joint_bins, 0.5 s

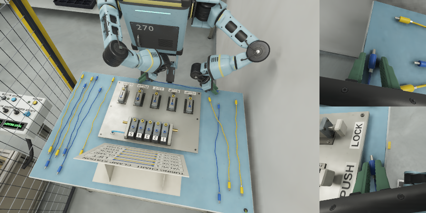R joints 95 -15 -129 106 84 -102 23, 232 -73 10, 20 -68 -70, -96 -27 0, 11. L joints 93 56 -133 132 43 -104 3, 238 410 10, 2 71 -71, 100 -1 1, 28. Torso joints 472. Base. Camera 945 153 911, -51 -7 -86, -15 99 1

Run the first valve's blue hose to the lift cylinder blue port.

128 128 128 128 128 128 128 0 130 130 127 130 127 128 126 38 128 128 128 128
